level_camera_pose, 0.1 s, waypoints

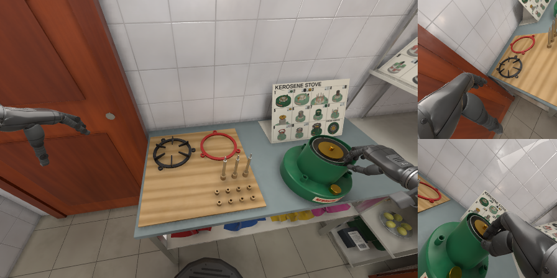R 457 426 313, -4 88 47, -17 -47 87, 6, tips 15 37 124, 17 58 126, 4 58 126, -12 59 121, -27 58 109. L -385 319 296, 0 100 1, -34 1 -94, 96, tips 15 12 123, 21 -106 124, 4 -106 125, -13 -107 122, -28 -104 102. Base. Head 5 45. Camera 632, 0 71 71, 100 0 0
R614606328496588547483453587006t500500500i500500500m500500500r500500500l500500500 L404580324500600501466501406096t500500500i500500500m500500500r500500500l500500500 B500500500 E500500

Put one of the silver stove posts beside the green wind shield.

R596603333497593537482463591007t500499500i503500500r500499501l500503500 L404580324500600500467500406096 B500501500 E501499
